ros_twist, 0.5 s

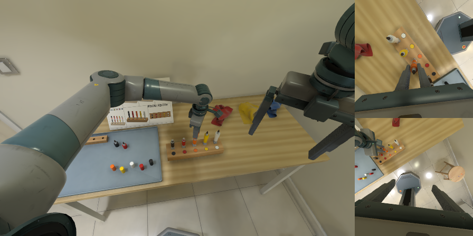R 394 -201 488, -1 0 -100, -34 -94 0, 128. L 621 7 156, 0 0 -100, -98 19 0, 24. Base. Camera 134 13 814, 65 13 -75, 19 -98 0

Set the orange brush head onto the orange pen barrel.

right_twist: {linear: {x: 0.000, y: -0.001, z: 0.000}, angular: {x: 0.00, y: 0.00, z: 0.00}}
right_gripper: {position: 0.128}
left_twist: {linear: {x: -0.004, y: 0.004, z: -0.014}, angular: {x: 0.00, y: 0.00, z: 0.00}}
left_gripper: {position: 0.000}
cmd_vel: {linear: {x: 0.000, y: 0.000}, angular: {z: 0.000}}
